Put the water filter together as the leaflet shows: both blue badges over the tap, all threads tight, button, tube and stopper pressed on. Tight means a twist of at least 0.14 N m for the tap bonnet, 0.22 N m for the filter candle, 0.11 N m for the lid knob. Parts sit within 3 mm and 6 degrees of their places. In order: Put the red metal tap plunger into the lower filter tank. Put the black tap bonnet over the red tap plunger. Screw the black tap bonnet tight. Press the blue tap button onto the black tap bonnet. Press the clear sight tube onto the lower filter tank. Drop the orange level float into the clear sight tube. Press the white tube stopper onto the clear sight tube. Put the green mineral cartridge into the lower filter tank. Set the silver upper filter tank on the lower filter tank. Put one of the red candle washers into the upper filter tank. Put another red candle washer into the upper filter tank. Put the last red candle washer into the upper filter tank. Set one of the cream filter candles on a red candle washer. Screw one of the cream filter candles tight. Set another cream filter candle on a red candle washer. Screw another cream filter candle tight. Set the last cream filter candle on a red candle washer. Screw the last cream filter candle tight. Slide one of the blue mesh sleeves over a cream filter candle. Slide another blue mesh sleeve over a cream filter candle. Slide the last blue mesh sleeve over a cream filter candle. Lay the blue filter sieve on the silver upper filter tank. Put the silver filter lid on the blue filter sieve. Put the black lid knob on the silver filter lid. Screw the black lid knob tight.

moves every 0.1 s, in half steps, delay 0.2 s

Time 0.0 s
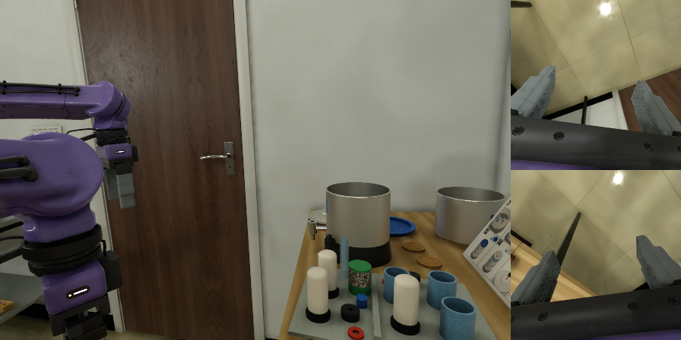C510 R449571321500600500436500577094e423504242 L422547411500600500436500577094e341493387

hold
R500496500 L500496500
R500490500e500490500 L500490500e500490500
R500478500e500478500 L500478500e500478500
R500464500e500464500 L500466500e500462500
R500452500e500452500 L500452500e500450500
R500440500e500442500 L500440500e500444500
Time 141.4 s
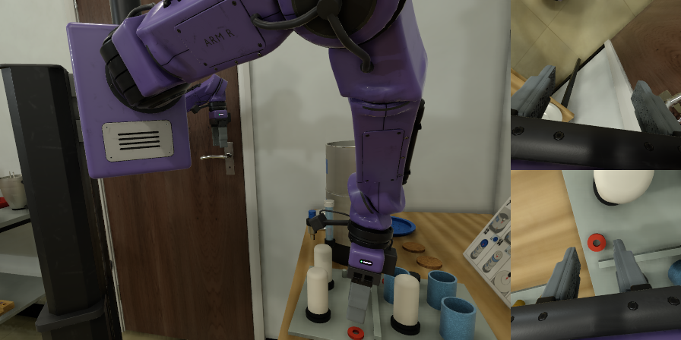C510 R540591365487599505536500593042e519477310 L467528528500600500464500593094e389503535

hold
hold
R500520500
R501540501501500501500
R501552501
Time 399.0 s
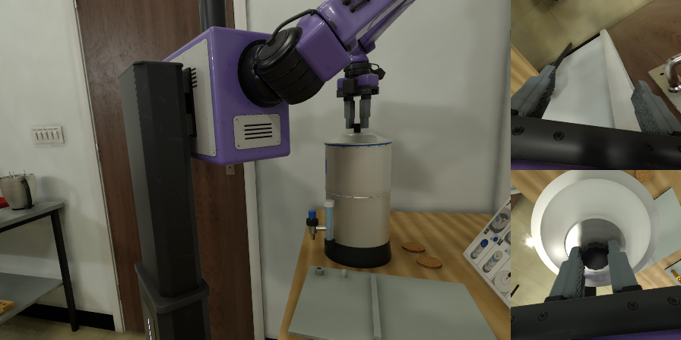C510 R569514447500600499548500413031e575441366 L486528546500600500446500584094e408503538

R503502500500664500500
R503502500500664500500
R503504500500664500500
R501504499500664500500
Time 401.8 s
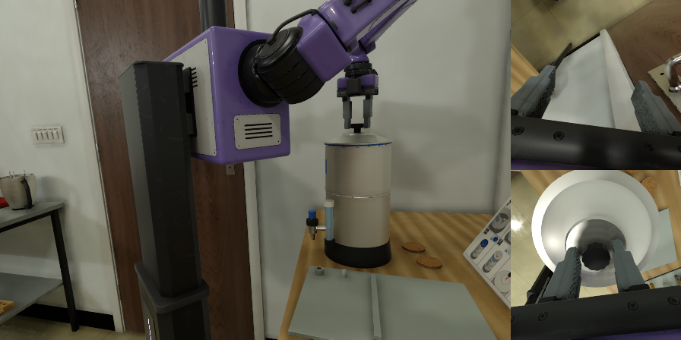C510 R569514447500600500593500462040e576442366 L486528546500600500446500584094e408503538

R501500499500336500500
R500500500500336500500
R500500500500336500500
R500500500500336500500
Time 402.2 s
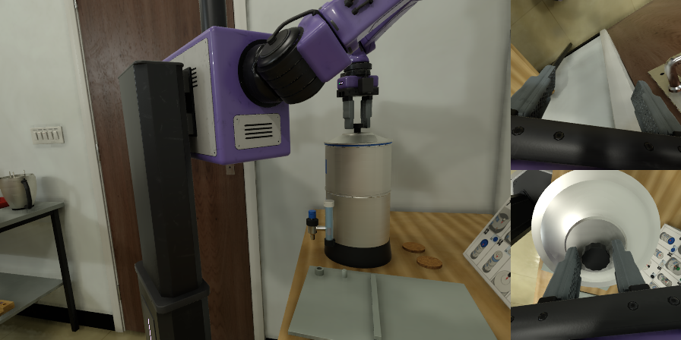C510 R569514447500600500589500545040e577443366 L486528546500600500446500584094e408503538

R500500500500338500500
R500500500500338500500
R500500500500338500500
R500500500500336500500
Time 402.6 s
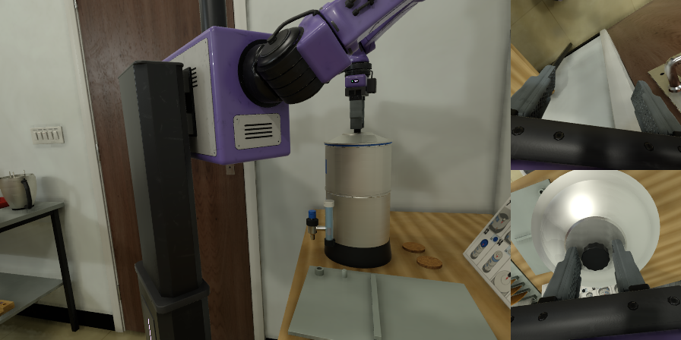C510 R569514448500600500525500597040e577444365 L486528546500600500446500584094e408503538

R500500500500338500500
R500500500500350500500
R500500500500370500500
R500500500500410500500
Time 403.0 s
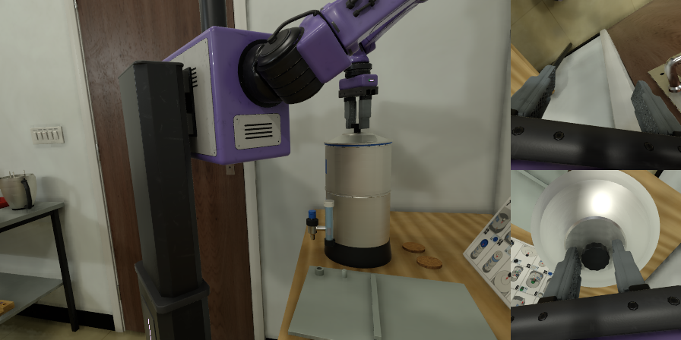C510 R569514448500600500444500583040e578444365 L486528546500600500446500584094e408503538

R500500500500448500489
hold
hold
hold
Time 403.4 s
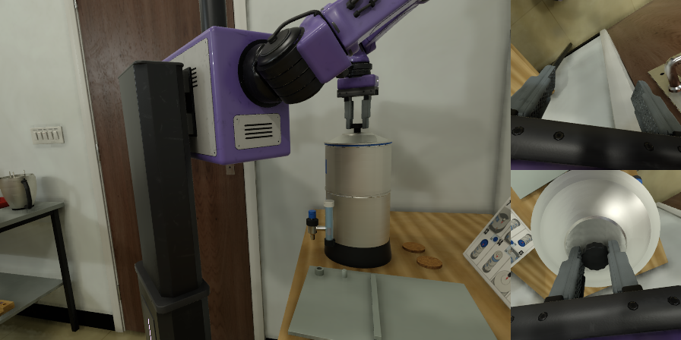C510 R569514448500600500417500555031e578445365 L486528546500600500446500584094e408503538

R500500500500500500496
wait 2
R500500500500534500500
R500502500500570500500
R500502500500610500500
R499502499500636500500e496492501
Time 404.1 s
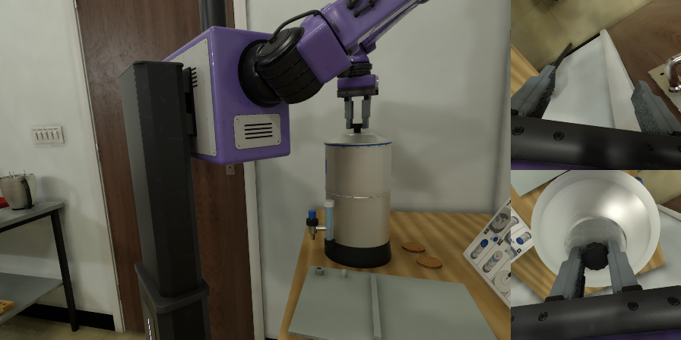C510 R569514448500600500420500560031e578445365 L486528546500600500446500584094e408503538

R499502499500652500500
R499502499500660500500
R500502500500662500500
R500502500500664500500
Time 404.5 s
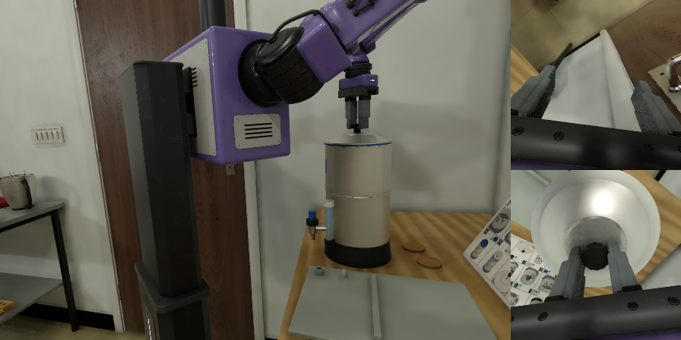C510 R569514447500600500476500597031e577443365 L486528546500600500446500584094e408503538

R500502500500664500500
R500502500500664500500
R500502500500664500500
R500502500500662500500
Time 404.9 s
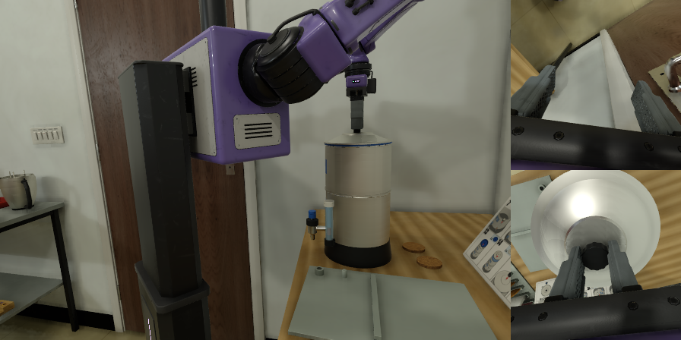C510 R569514447500600500557500582031e577443366 L486528546500600500446500584094e408503538

R500502500500662500500
R500502500500662500500
R500502500500664500500e493492501
R500502500500664500500
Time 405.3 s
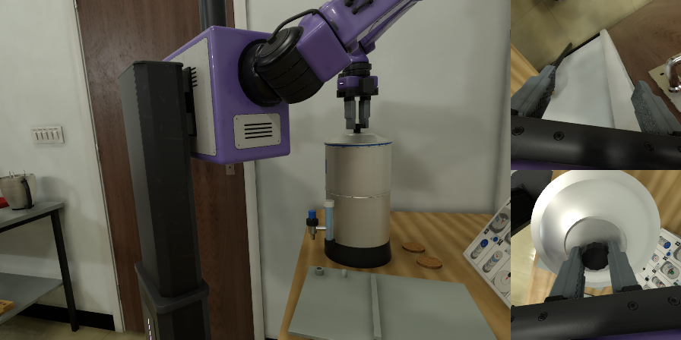C510 R569514447500600500599500511031e577442366 L486528546500600500446500584094e408503538

R501502501500664500500
R501502501500664500500
R503502500500664500500
R503502500500664500500
